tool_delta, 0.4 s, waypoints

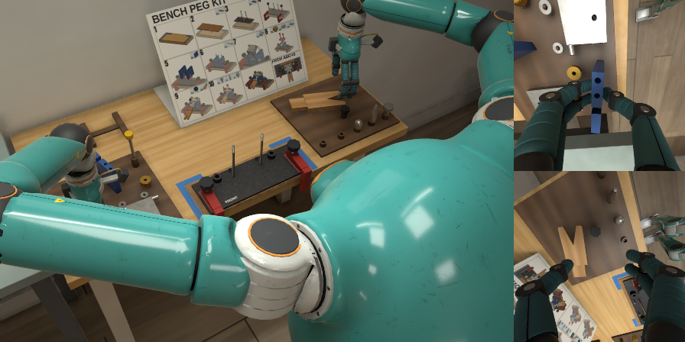R 238 793 997, 1 100 0, 17 0 -98, 76, tips 0 -47 146, 12 46 147, -12 46 147. L -306 858 597, 0 100 0, 38 0 -93, 7, tips 0 10 145, 12 -14 146, -12 -14 147. Base. Camera 934, 2 75 66, 100 -3 0

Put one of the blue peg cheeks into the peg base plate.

R500500500500500500501t500500500i500500500 L543492447500500478493t500470481i500523488m500526487 B500500500
